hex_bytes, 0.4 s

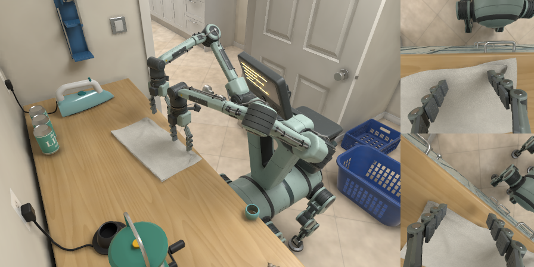R -189 708 1061, 0 100 0, 86 0 -52, 80. L -88 728 871, 0 100 0, 69 0 -72, 80. Camera 1663, -1 62 79, 100 1 0

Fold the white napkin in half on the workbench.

8008008008008008004F87638228B77FC8076F34FF
